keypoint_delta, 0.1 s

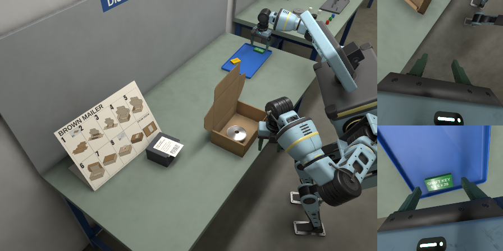R 445 1060 1746, 0 100 0, -79 0 62, 99. L 300 911 757, 1 100 0, 99 -1 -15, 60. Base. Camera 1102, -1 72 70, 100 2 0

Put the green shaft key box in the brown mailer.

R499522499500500500500500500 L500500500
